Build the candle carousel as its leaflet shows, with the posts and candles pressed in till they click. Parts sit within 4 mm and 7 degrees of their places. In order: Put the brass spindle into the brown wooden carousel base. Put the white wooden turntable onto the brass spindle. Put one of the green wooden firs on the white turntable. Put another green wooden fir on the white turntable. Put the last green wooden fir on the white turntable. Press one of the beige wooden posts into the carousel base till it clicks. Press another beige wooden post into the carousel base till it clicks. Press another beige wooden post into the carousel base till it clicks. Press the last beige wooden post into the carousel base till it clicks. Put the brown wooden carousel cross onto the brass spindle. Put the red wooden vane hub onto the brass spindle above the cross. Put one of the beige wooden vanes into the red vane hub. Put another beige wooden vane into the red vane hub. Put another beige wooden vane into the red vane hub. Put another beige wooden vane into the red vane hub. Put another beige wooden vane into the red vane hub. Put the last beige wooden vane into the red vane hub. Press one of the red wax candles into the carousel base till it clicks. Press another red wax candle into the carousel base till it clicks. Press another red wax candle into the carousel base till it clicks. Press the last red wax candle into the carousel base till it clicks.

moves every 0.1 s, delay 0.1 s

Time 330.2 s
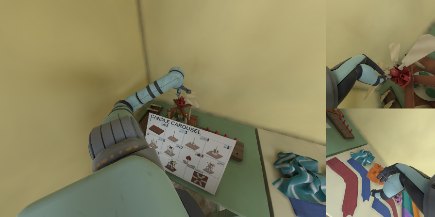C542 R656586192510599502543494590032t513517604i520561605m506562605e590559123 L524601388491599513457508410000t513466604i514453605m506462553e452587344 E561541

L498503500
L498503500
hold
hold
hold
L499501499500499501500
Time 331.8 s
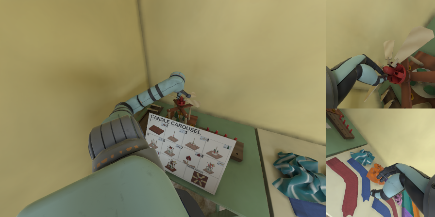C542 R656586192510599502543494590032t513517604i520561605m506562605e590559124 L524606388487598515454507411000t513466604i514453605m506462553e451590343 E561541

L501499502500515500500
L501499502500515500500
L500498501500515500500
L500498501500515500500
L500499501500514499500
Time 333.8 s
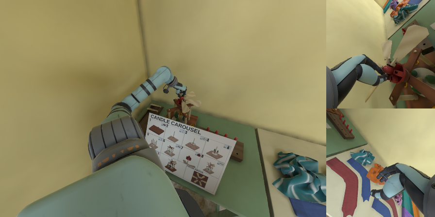C542 R656586192510599502543494590032t513517604i520561605m506562605e590559123 L528606390505598519400506494000t513466604i514453605m506462553e449589342 E561541

hold
hold
L499499499
Lt501495498i501505498
Lt500501500i500501500
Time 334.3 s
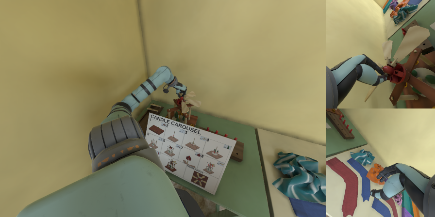C542 R656586192510599502543494590032t513517604i520561605m506562605e590559123 L528606390505598519400506494000t513466604i514453605m506462553e449589342 E561541

Li500499500
Lt500501500i500498500
Lt500502500i500498500
Lt500502500i499497500
hold
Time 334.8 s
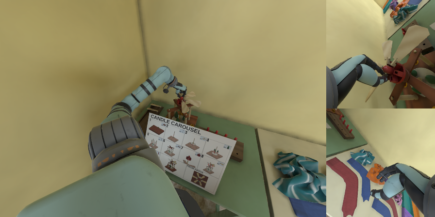C542 R656586192510599502543494590032t513517604i520561605m506562605e590559124 L528606390505598519400506494000t512468604i514451605m506462553e449589342 E561541

Lt501503500i500499500m500501504
Lt501503500i500499500m500500504
Lt500503500m500502504
Lm500500505
hold
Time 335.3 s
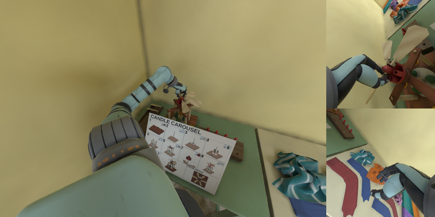C542 R656586192510599502543494590032t513517604i520561605m506562605e590559123 L528606390505598519400506494003t513472604i513448605m506464558e449589342 E561541

hold
L500491499m499500502
L500483499
L499477499m500500501
L498473500500498500500
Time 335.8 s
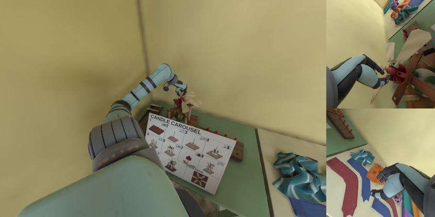C542 R656586192510599502543494590032t513517604i520561605m506562605e590559123 L528602390505598519400506494004t513473604i513448605m505464562e449587343 E561541

L495476503499495500500
L491482507498493500500
L485489513498490500500
L479495519498487500500e495497499
L473504525498485500500e495503497
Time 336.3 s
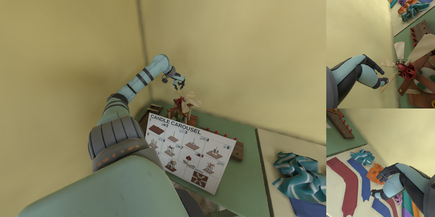C542 R656586192510599502543494590032t513517604i520561605m506562605e590559124 L523593394503599517402506481004t512473604i513448605m506463562e447579346 E561541

L468512529497484500500e494505495
L467519530497483500500
L468525528498482500500
L470530526498482500500
L472533524498482500500
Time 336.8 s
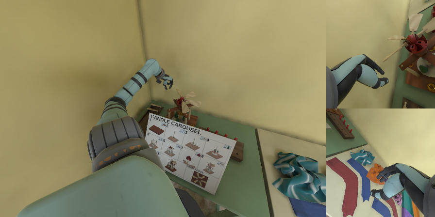C542 R656586192510599502543494590032t513517604i520561605m506562605e590559123 L507603410499599511413504451004t512473604i513448605m506463562e444582343 E561541

L473537520498482499500
L474540516498483499500
L476542512498483499500
L479545508498482499500
L482547502498483499500e504523487
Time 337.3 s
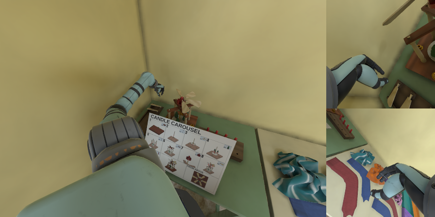C542 R656586192510599502543494590032t513517604i520561605m506562605e590559123 L493625419499600504434502425004t512473604i513448605m506463562e444590339 E561541

L485546498498484499500e504524485
L488541494499486499500e503521485
L490535491499488499500
L493525492500492499500
L495517493500496500500
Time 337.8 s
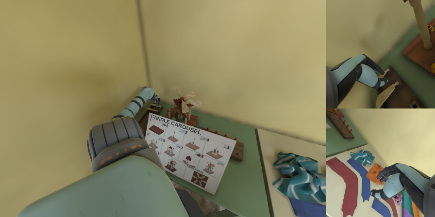C542 R656586192510599502543494590032t513517604i520561605m506562605e590559124 L486648417501600501456501410004t512473604i513448605m506463562e446601331 E561541

L497508496500499500500
hold
L500499499
hold
hold
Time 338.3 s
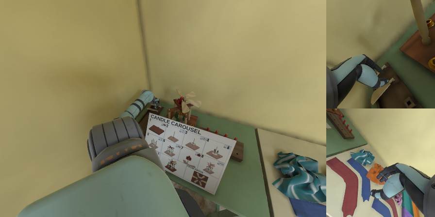C542 R656586192510599502543494590032t513517604i520561605m506562605e590559124 L486651416501600501458501409004t512473604i513448605m506463562e446603329 E561541

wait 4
L499497499
hold
hold
hold
L499505500
L499511500
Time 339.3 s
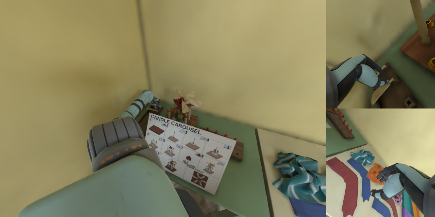C542 R656586192510599502543494590032t513517604i520561605m506562605e590559124 L486651416501600501458501409004t512473604i513448605m506463562e445603329 E561541

L499515500500499500500
L499517500t500499500i500501500
L498515499t500497500i500504500
L498511499
L499505500t500497500i500504500
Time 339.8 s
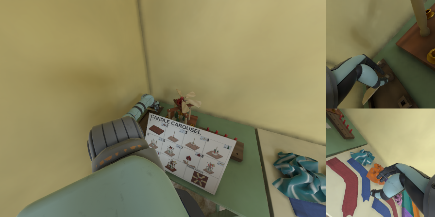C542 R656586192510599502543494590032t513517604i520561605m506562605e590559124 L485660416501600501459501409002t513471604i513450605m506463562e448605329 E561541

Lt500497500i500504500
Lt500497500i500504500
Lt500497500i501505500
Li501504498
Lt501493497i502508496m500500498
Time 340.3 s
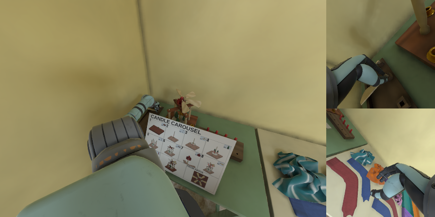C542 R656586192510599502543494590032t513517604i520561605m506562605e590559124 L485661417501600501459501409000t513469604i513454606m506463562e449606329 E561541

Lt501489496i502511495m500500497
Lt501489496
Lm500500497
L499495499
L499493500m500500497
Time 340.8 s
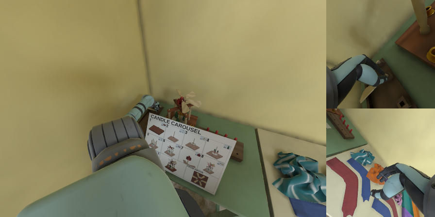C542 R656586192510599502543494590032t513517604i520561605m506562605e590559124 L485661417501600501459501409000t513468604i514455605m506463558e449606329 E561541

L499492500
L500490499
L500489499t502490496m500500498
L499489500
L499489499
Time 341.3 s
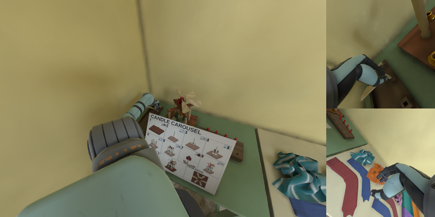C542 R656586192510599502543494590032t513517604i520561605m506562605e590559124 L485657417501600501459501409000t513467604i514455605m506463555e448605329 E561541

L499491499m500499498
L499494499
hold
hold
hold
hold
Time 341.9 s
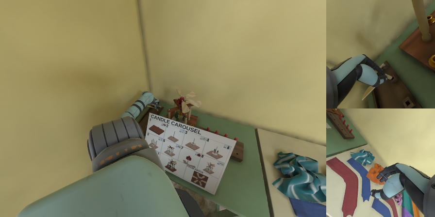C542 R656586192510599502543494590032t513517604i520561605m506562605e590559124 L485654417501600501459501409000t513467604i514455605m506462553e446604329 E561541

L499492500
L499485500
L500477499
L501471497
L505463494501500500500
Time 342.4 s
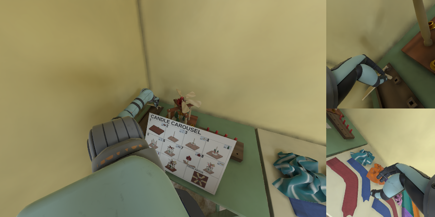C542 R656586192510599502543494590032t513517604i520561605m506562605e590559124 L485647417501600501459501409000t513467604i514455605m506462553e445602330 E561541

L510457491501500501500
L516453487502500502500
L520453482503500503500e496491505
L524453479503499503500
L526455478503499503500
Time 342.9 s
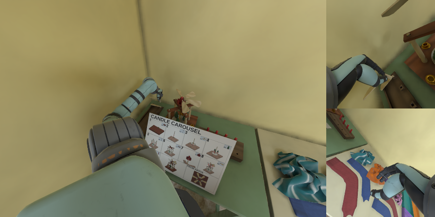C542 R656586192510599502543494590032t513517604i520561605m506562605e590559124 L494624410497600505459504409000t513467604i514455605m506462553e440597331 E561541

L528459477503500503500
L530462475503500503500
L532467473502500503500
L533472473502500503500
L533479474
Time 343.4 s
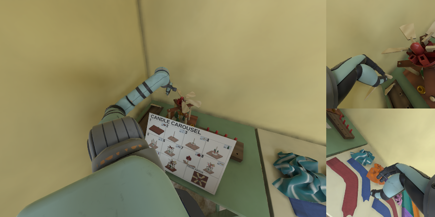C542 R656586192510599502543494590032t513517604i520561605m506562605e590559124 L510604397491599512459507409000t513467604i514455605m506462553e443590338 E561541

L531486477500500501500
L524492483t503490497e518496510
L516497488500500500500
L508499493
hold
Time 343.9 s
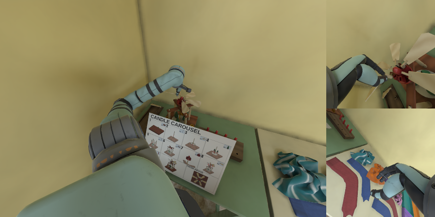C542 R656586192510599502543494590032t513517604i520561605m506562605e590559124 L523599387488598513460507409000t513467604i514455605m506462553e451585345 E561541

hold
hold
hold
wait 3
L500499500
L501499501
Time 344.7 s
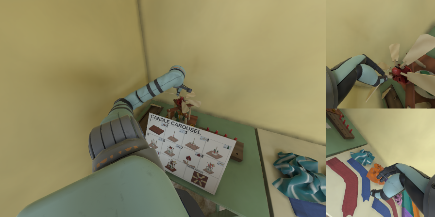C542 R656586192510599502543494590032t513517604i520561605m506562605e590559124 L523599387489599513460507409000t514467604i514455605m506462553e452585345 E561541

L501500501
L501501500
L500502499
L499503499
L498504499
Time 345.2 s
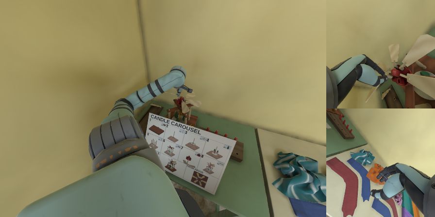C542 R656586192510599502543494590032t513517604i520561605m506562605e590559124 L524600388489599513460507409000t514467604i514455605m506462553e453586345 E561541

L498504499
L499504499
L500503499
L499501499
hold
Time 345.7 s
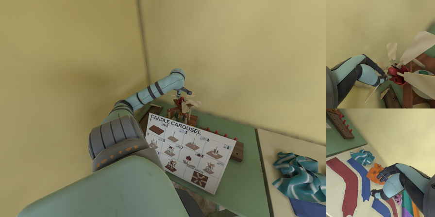C542 R656586192510599502543494590032t513517604i520561605m506562605e590559124 L524603388489599513460507409000t514467604i514455605m506462553e452587344 E561541

hold
L500502498502500501500
L500505497503500501500
L500505498503500501500
L500504498502500502500
